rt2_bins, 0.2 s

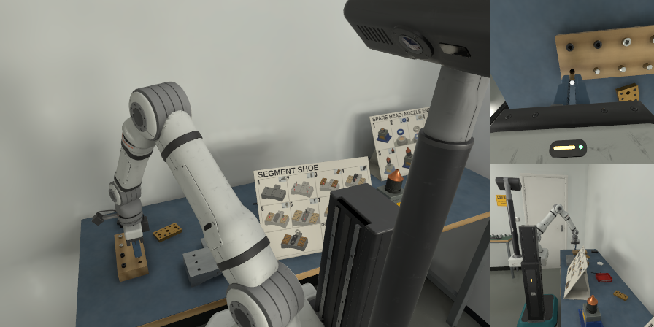R 278 -464 82, 0 0 -100, 2 -100 0, 8. Base. Camera 242 382 806, -31 -82 -47, -93 36 0

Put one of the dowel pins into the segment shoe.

0 122 130 131 128 128 117 254 128 128 128
